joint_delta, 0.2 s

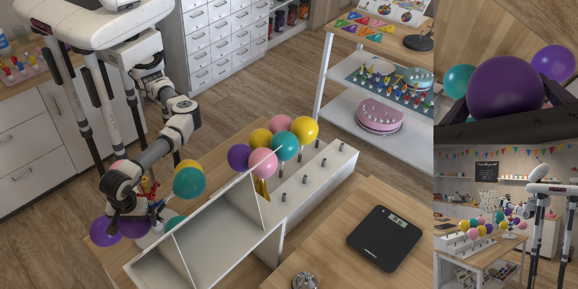R joints 17 101 87 65 76 105 149, 624 -456 1068, -11 12 -99, -79 -61 1, 105. Torso joints 687. Base. Camera 1250 -767 2004, -47 54 -70, 78 63 -5

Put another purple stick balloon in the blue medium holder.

R483490504534499493485495 B500500500
